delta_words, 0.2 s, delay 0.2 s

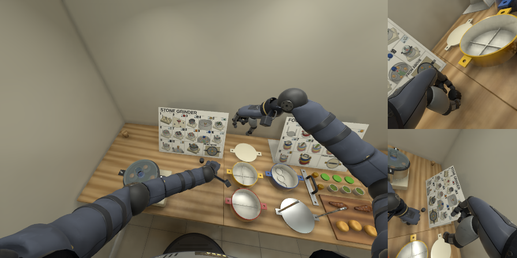R 200 457 402, 0 100 0, -71 0 70, 27, tips 14 18 124, 15 75 126, 6 44 74, -10 40 66, -22 39 60. L 116 811 359, 0 100 0, -48 0 -88, 13, tips 15 -26 125, 15 -65 126, 6 -43 74, -10 -40 66, -21 -39 60. Base. Head 0 49. Camera 834, 0 75 66, 100 0 0

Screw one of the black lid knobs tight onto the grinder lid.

R right 0 open 1t499499500i500500500m500500500r500500500l500500499 L right 0 close 13t502485496i502514496m500500495r500500495l501500497 B500500500 E499500
